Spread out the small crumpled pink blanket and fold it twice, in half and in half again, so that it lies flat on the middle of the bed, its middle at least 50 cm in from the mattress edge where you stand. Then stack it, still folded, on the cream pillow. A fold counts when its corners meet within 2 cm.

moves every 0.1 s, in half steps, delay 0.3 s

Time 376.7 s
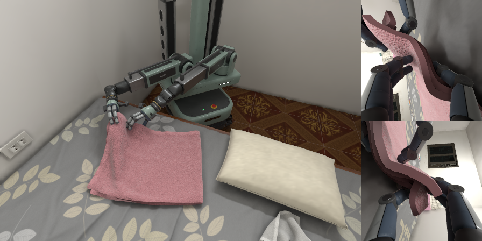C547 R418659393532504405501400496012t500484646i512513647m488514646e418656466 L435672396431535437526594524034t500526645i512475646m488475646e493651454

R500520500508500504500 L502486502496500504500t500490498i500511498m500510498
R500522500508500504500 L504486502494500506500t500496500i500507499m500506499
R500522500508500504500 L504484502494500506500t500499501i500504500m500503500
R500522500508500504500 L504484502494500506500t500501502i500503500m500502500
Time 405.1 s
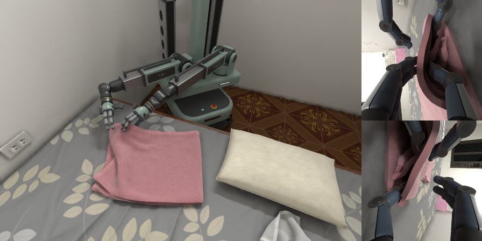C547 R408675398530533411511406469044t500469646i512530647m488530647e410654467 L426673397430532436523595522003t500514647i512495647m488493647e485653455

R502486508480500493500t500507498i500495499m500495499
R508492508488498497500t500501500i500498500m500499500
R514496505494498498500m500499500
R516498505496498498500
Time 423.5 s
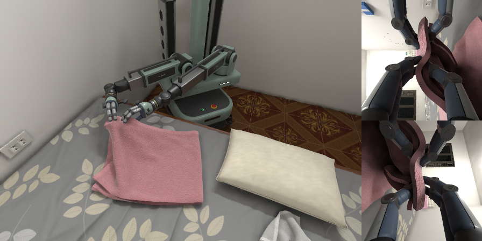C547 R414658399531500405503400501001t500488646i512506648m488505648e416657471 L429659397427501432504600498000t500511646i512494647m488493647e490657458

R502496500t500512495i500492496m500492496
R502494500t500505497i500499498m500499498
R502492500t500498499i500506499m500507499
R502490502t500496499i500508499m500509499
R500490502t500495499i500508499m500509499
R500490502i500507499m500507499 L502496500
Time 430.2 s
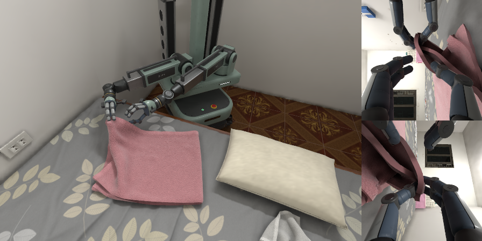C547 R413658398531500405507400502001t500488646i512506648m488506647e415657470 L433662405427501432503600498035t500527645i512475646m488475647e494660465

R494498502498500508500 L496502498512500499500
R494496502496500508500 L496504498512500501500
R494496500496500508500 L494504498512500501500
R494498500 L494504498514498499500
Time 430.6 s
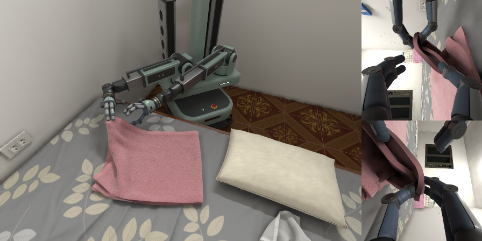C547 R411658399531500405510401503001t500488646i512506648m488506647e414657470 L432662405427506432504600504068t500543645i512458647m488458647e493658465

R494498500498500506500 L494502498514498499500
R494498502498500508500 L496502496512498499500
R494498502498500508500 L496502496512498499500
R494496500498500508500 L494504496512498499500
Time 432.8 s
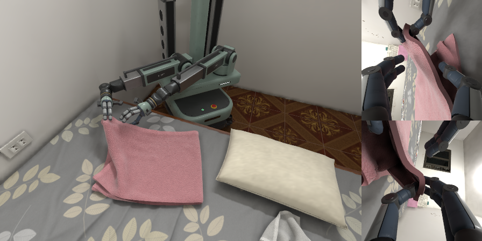C547 R408658399531500405523403507000t500489646i512506648m488506647e410657471 L427668401429524434504595530066t500542645i512459647m488458647e487654460

L497504470504500504500t500499500i500501500m500501500
L497502470504500504500m500501500
L498502468504498504500t500499500
L498502468504498504500t500496500i500503500m500503500
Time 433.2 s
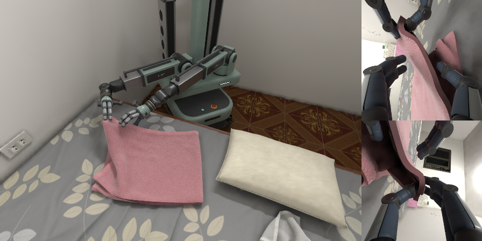C547 R408658399531500405523403507000t500489646i512506648m488506647e410657471 L426670398429525434503594533060t500539645i512461647m488462647e486654457

L499502470504498504500i500505500m500505500
L499498480502498506500t500495500m500505500
L502492492502498508500t500495500i500505500m500505500
L504488498500498508500t500495500i500505500m500505500
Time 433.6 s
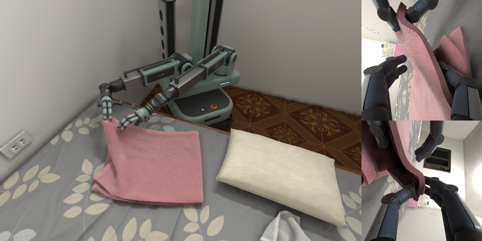C547 R408658399531500405523403507000t500489646i512506648m488506647e410657471 L426671392429525435500593536055t500536645i512463647m488463647e485655451

L504486500500500508500t500495500i500505500m500505500
L504488504498500508500t500495500i500505500m500505500
L506492506498500508500t500495500i500505500m500505500
L506496510498498508500t500495500i500505500m500505500
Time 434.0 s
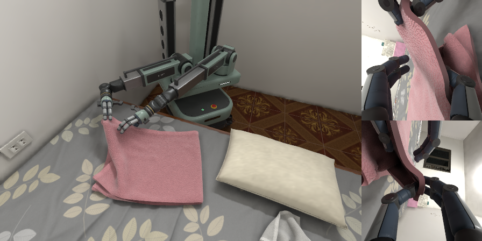C547 R408658399531500405523403507000t500489646i512506648m488506647e410657471 L426671390429524434497593537046t500531645i512468647m488468647e485656450

L504498510498498508500t500495500i500505500m500505500
L502498510496500510500t500495500i500505500m500505500
L504498510496500508500t500495500i500505500m500505500
L504500508496500506500t500495500i500505500m500505500
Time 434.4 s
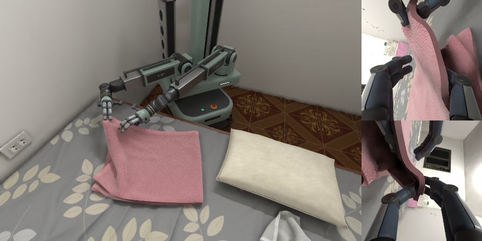C547 R408658399531500405523403507000t500489646i512506648m488506647e410657471 L426669391428520434492593536034t500525645i512474647m488474647e487656451

L504500506496500504500t500495500i500505500m500505500
L502502504498500504500t500495500i500505500m500505500
L502502504498500504500t500495500i500505500m500505500
L502504506496500504500t500495500i500505500m500505500
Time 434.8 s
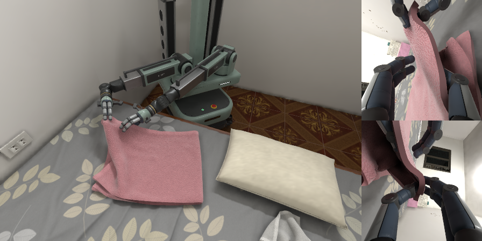C547 R408658399531500405523403507000t500489646i512506648m488506647e410657471 L427669393427515433488593534021t500518645i512480647m488480647e488659453

L502504506496500504500t500495500i500505500m500505500
L500504506496500504500t500495500i500505500m500505500
L500504504t500495500i500506500m500505500
L500504504498500504500t500495500i500506500m500505500
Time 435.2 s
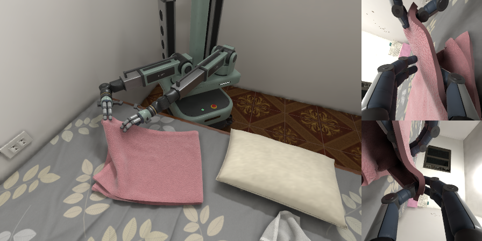C547 R408658399531500405523403507000t500489646i512506648m488506647e410657471 L427670393427512433486593533012t500513645i512485647m488485647e488661453

L502504504496500504500t500494500i500507499m500506500
Lt500494499i500508498m500506499
L502500502t500498499i500509498m500507499
Li500505498m500508498
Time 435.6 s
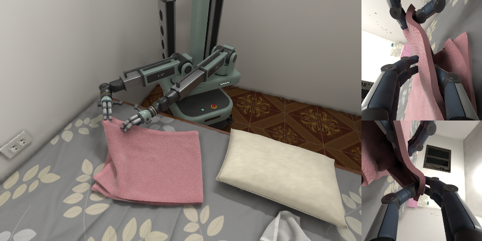C547 R408658399531500405523403507000t500489646i512506648m488506647e410657471 L427671394426509433483594531004t500509646i512488648m488490647e488664455

Lm500509499
Lt500491496i500509496m500506497
Lt500480491i500517493m500514493
Lt500471483i500525488m500521487
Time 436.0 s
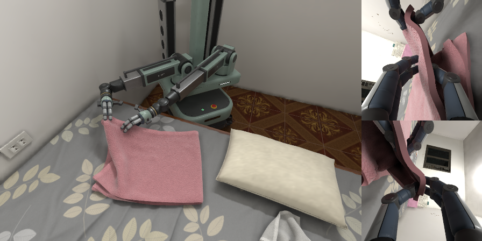C547 R408658399531500405523403507000t500489646i512506648m488506647e410657471 L427671395426508433483594530003t500511647i512488649m488492648e488664455

Lt500469481i500527486m500524486
hold
hold
hold
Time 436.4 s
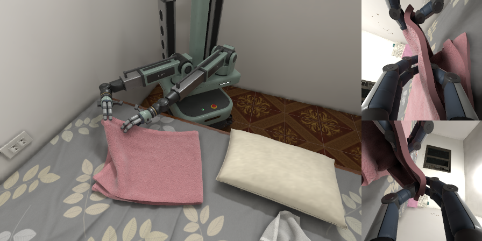C547 R408658399531500405523403507000t500489646i512506648m488506647e410657471 L427671395426508433483594530000t500508646i512490648m488493647e488664455

R500500500500500496500 L502492500496500496500
R498502500502500492500 L502486502490500494500
R498504500504500490500 L502482502486500493500
R498506500504502490500 L502480502484502491500
R500506498504500490500 L504480502482502491500
R500506498504500490500 L504480502482502491500
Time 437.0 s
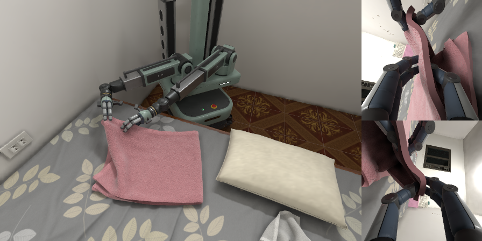C547 R407659399531500405520402507000t500489646i512506648m488506647e410657471 L427670395427507432484595527000t500508646i512490648m488493647e488664455

R500506498504500490500 L502480502484500491500
R500506500504500490500 L502480502484500491500
R500506500504500490500 L500480502484500491500
R500506500504500490500 L502482502484500493500
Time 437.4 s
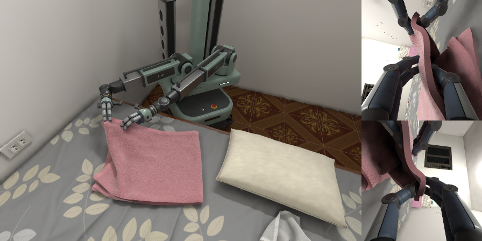C547 R407660399531500405513401504000t500489646i512506648m488506647e409659470 L427667395426504432491598516000t500508646i512491648m488493647e489663455

R500504500 L502486502488500495500
R500502500502500496500
hold
hold
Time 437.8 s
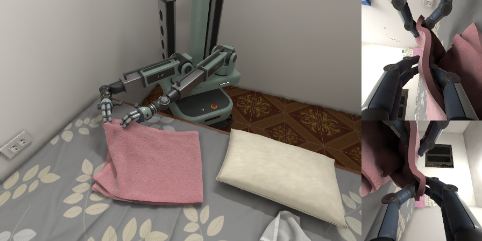C547 R407661399531500405508400503000t500489646i512506647m488506647e409659470 L427664395427502432495600507000t500508646i512491648m488493647e489662456

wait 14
R502494500
R502492502500500498500t500508496i500495497m500496497
R500490502t500497498i500507499m500507499
R500490502502500498500t500488499i500516499m500516500
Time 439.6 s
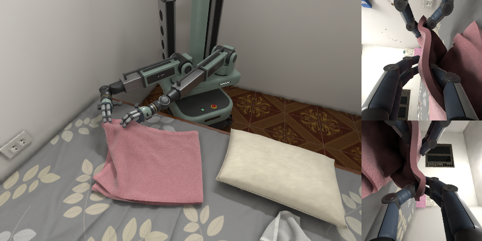C547 R407662399531500405507400502000t500489646i512506647m488506647e409660470 L428664395427501432496600506000t500508646i512491648m488493647e489662456

R500490502502500498500t500485500i500518499m500517500
R502490502t500487501i500515500
R502492502500500496500t500494500i500507500
R502492502t500499500
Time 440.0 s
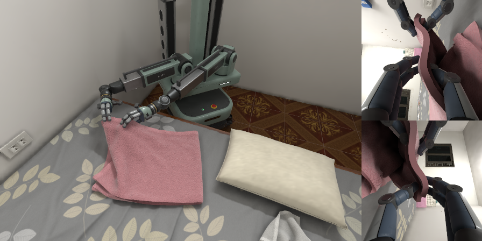C547 R407661399531500405506400501014t500483645i512514646m488515646e409659471 L428664395427501432496600506000t500508646i512491648m488493647e489662456

R502492504500500496500
R504492506
R506494506502500496500
R506494506
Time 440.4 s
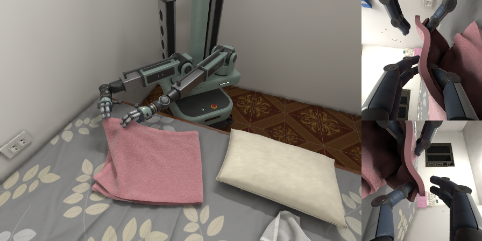C547 R407660400531500405504400501033t500474645i512524646m488524647e409658471 L428664395427501432496600506000t500508646i512491648m488493647e489662456

R506496508502500496500
R506494508
R508496506502500496500
R508496504
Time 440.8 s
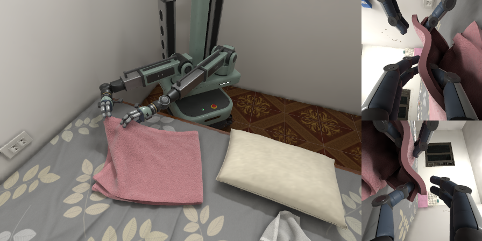C547 R407659401531500405501400500032t500475646i512524646m488524647e410658472 L428664395427501432496600506000t500508646i512491648m488493647e489662456

R508496502502500496500
R508496502
R508496502502500496500
R508498502
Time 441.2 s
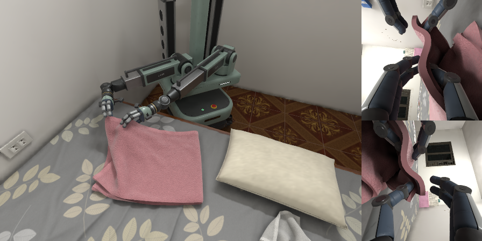C547 R409659402531500405499400499032t500475646i512524646m488524647e411657473 L428664395427501432496600506000t500508646i512491648m488493647e489662456

R506498500
hold
hold
hold
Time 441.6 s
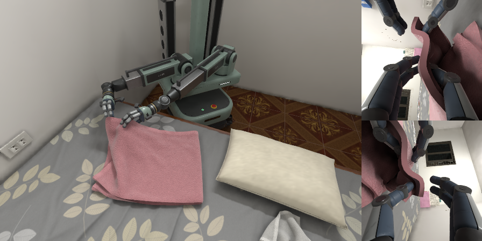C547 R410658402531500405497400499032t500475646i512524646m488524647e412657473 L428664395427501432496600506000t500508646i512491648m488493647e489662456

R502492500
R502486500
R502480498
R500480498t500501500m500499500
R500484496498500502500i500499500
R500488492498500504500i500499500
